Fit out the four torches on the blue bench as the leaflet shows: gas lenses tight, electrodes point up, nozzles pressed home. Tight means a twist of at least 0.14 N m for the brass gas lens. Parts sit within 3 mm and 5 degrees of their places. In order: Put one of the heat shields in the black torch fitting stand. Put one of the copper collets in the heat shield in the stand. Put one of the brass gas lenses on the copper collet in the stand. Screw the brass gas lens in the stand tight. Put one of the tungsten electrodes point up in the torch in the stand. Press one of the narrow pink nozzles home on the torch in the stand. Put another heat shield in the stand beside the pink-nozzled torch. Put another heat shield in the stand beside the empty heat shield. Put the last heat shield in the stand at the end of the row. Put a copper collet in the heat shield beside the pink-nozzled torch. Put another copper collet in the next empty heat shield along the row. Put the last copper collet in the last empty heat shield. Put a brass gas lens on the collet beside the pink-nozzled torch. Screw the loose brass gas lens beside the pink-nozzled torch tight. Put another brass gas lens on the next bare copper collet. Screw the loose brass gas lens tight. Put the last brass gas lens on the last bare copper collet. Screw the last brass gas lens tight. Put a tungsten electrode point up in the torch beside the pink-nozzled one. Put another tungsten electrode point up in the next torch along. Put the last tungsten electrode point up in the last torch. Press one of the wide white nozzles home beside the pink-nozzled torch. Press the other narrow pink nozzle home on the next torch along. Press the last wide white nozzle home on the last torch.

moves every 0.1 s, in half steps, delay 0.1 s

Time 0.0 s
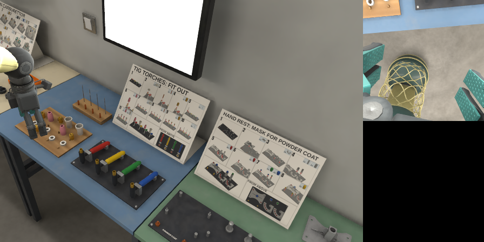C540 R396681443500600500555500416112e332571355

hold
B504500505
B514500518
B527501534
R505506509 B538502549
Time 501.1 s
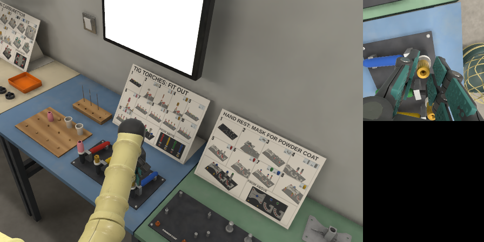C540 R477727430500600500414500450025e459677312

R498500501500440500500
R500500500500440500500
R500500500500438500500
R498498501499438498500
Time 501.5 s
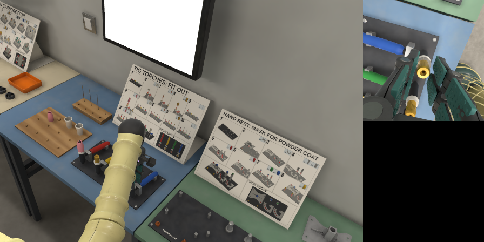C540 R477727430500600500445500417025e459677312

R498498501499440498500
R499498503500440500500
R499500503500440500500
R498500501500440500500
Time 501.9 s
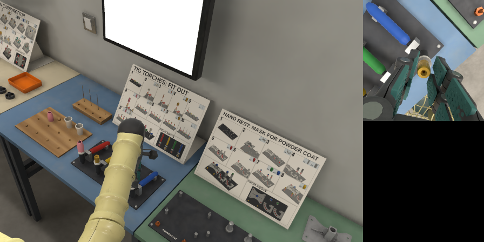C540 R477727431500600500488500401025e459677312

R498498501500440500500
R500498500500440500500
R500498500500440500500
R500500500500440500500
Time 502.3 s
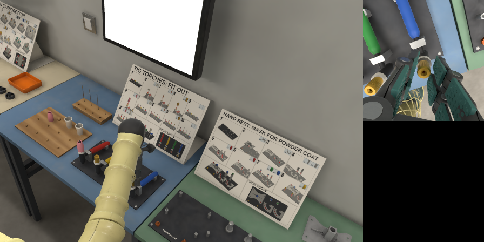C540 R477727430500600500534500406025e459677312

R498500501499440498500
R498498501499440498500
R498498501500440500500
R498498501500440500500
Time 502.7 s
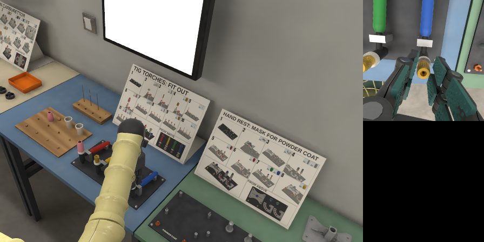C540 R477727430501600500572500431025e459677312

R498500501500438500500
R498500501500440500500
R500500500500440500500
R499498498499440498500
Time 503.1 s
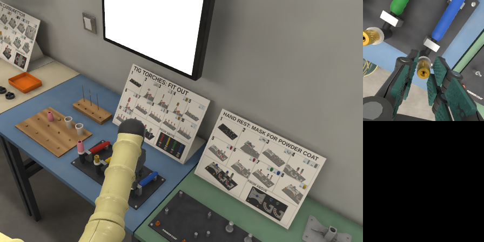C540 R477727430500600501596500471025e459677311

R497498499499440498500
R498498501500440500500
R499500503500438500500
R498500501500440500500
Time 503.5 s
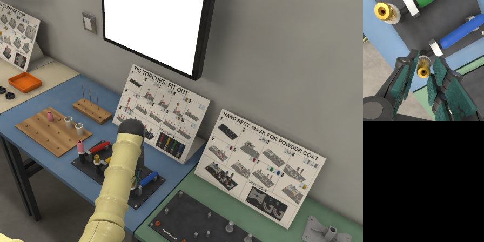C540 R477727430500600501599500517025e459678311

R498498501500456500500
R498498501500480500500
hold
hold
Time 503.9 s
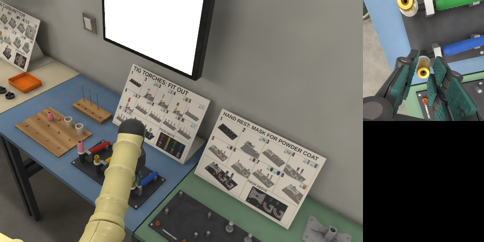C540 R477727430500600501591500543025e459677311

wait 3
R500500500500500500475
hold
R498498501
hold
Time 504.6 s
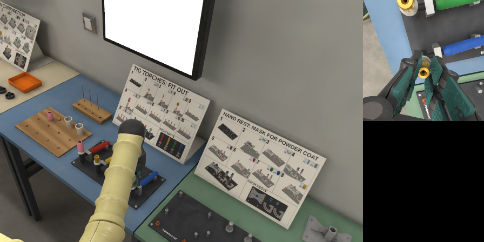C540 R477727430500600501591500542015e459678311

hold
hold
hold
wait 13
R498498501499508498500
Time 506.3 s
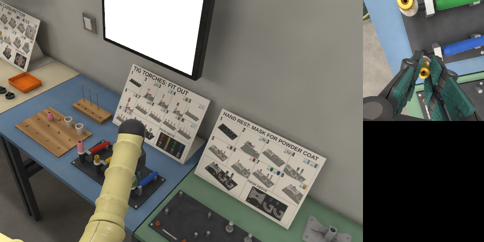C540 R477727430500600501591500542014e459678311

R498498501499538498500
R498498501500566500500
R498498501500576500500
R498498501500576500500
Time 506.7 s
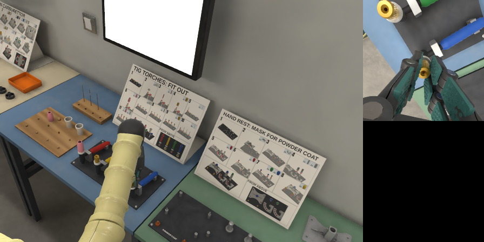C540 R477727430500600501600499509014e459677311

R498498501500576500500
R498498501500578500500
R498498501500578500500
R498498501500578500500
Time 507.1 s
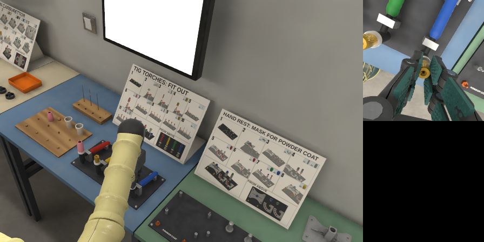C540 R477727430501600500587499451014e458676311

R498498501500578500500
R498498501500578500500
R498498501500578500500
R498498501500578500500
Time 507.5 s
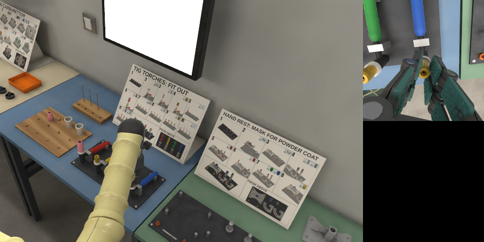C540 R477727430501600500545499411014e458675312

R498498501502578499500
R498498501502578499500
R500498500500578500500
R500498500500578500500
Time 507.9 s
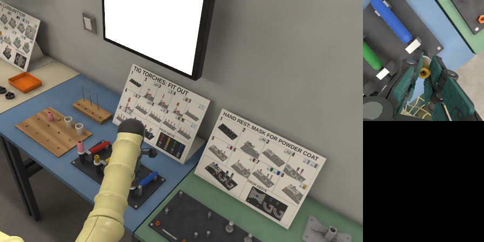C540 R477727430501600500487500401014e458673312

R498498501500578500500
R498498501500578500500
R498498501502578499500
R498498501502578499500
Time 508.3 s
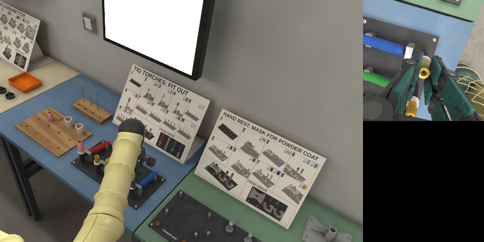C540 R477727430500600500433500425014e458671312

R498498501500570500500
R498498501500542500500
hold
hold
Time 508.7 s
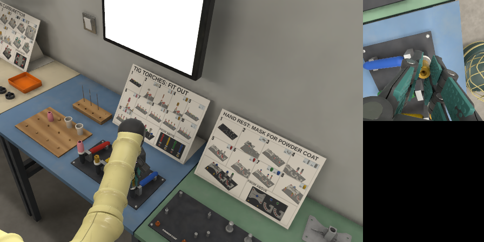C540 R477727430500600500409500458014e457669312

R498498501500500500514
R498498501500500500510
hold
hold
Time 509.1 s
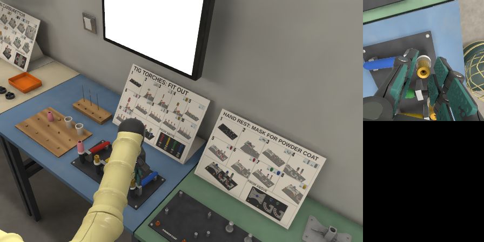C540 R477727430500600500409500458025e457669312

hold
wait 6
R498500501500494500500
R498500501500472500500
R500498500500450500500
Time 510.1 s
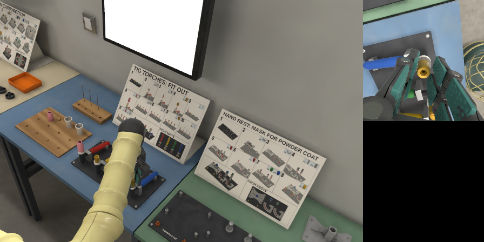C540 R477727430500600500410500456024e457669312

R500498500500440500500
R498498501500438500500
R498500501499440498500
R498500501499440498500
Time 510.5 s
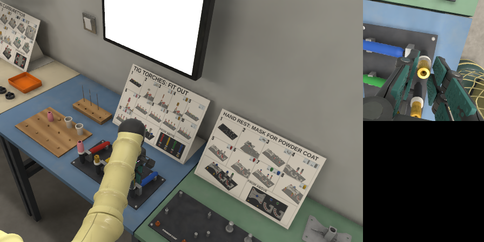C540 R477727430500600500436500423024e457670312

R498498501500440500500
R498498501500440500500
R500498500500440500500
R498498501500440500500
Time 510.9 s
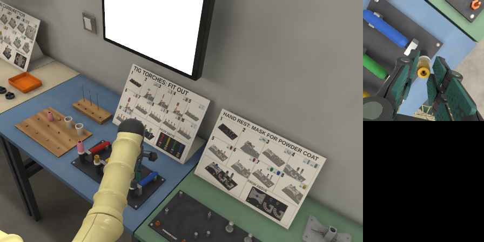C540 R477727430501600500477500403024e457670312

R498498501500440500500
R498500501500440500500
R500500500500438500500
R500498500499438498500
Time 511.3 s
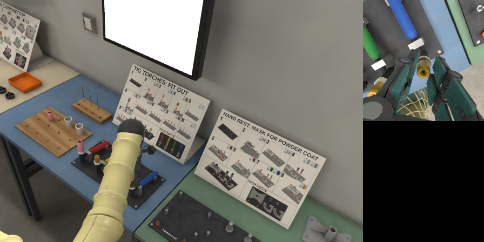C540 R477727430501600500523500403024e458671311

R498498501499440498500
R496498501500440500500
R499500503500440500500
R500500500500440500500
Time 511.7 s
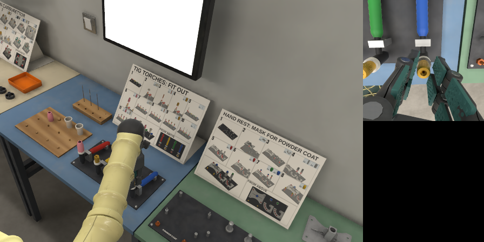C540 R477727430501600501564500423024e458672311

R498500501500440500500
R498498501500440500500
R498498501500440500500
R498500501499440498500
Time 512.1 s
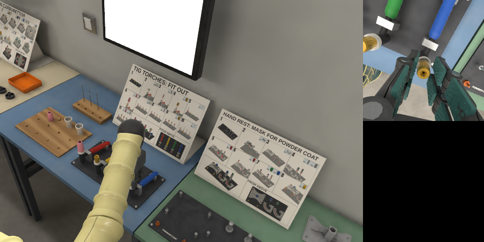C540 R477727430500600501592500460024e458672311

R498500501499440498500
R498498501498438501500
R499498498498438501500
R500500500500440500500
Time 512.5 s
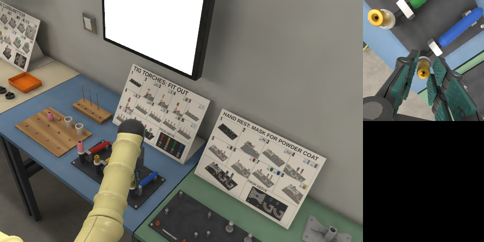C540 R477727430500600501600500506024e458672311

R498500501502446499500
R498500501500468500500
hold
R498498501
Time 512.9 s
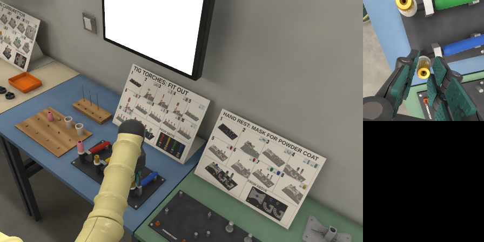C540 R477728430500600501591500542024e458673311

hold
hold
hold
hold
R498498501500500500476
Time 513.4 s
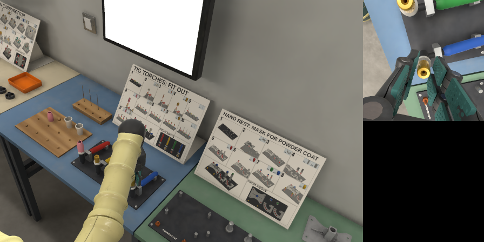C540 R477727430500600501591500542024e458672311

hold
hold
R498500501
hold
hold
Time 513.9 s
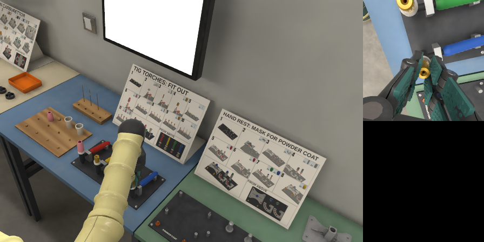C540 R477727430500600501591500542014e458672311

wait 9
R500498500
hold
hold
hold
hold
R498498501500508500500
R498498501500536500500
R498498501500564500500
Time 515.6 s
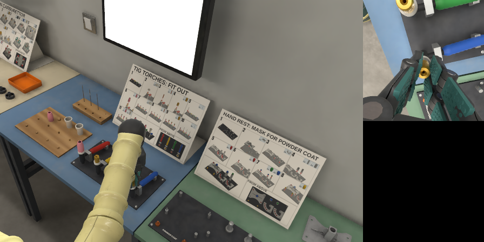C540 R477727430500600501592500540014e458672311

R498498501500576500500
R498498501500578500500
R498498501500578500500
R498498501500578500500
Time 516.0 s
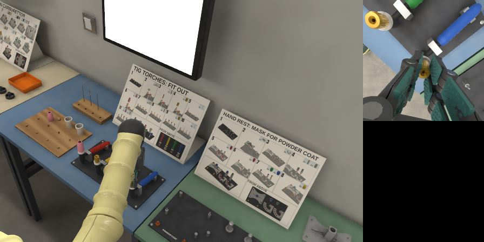C540 R477727430500600501599500487014e457670311

R498498501500578500500
R498498501500578500500
R498498501500578500500
R498498501500578500500
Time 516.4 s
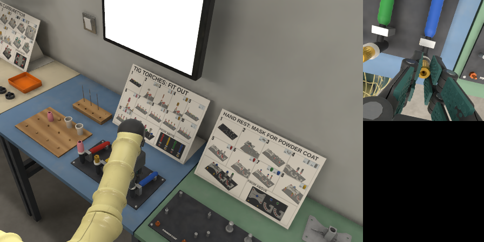C540 R477727430501600500575500433014e457667312

R498498501500578500500
R498498501500576500500
R498498501500576500500
R498498501500578500500
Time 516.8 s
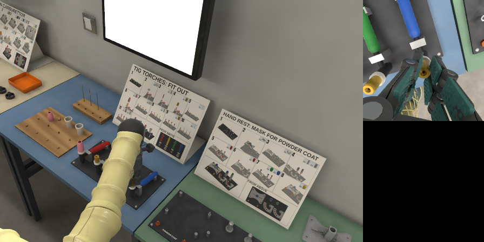C540 R477727430501600500525500403014e456663312

R498498501500578500500
R498500501500578500500
R498500501500578500500
R500498500502578499500
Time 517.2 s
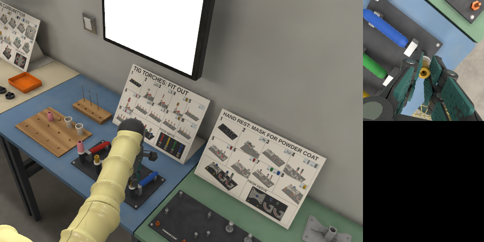C540 R477727430501600499466500406014e455659313

R500498500502578499500
R500498500500578500500
R498498501500572500500
R498498501500542500500
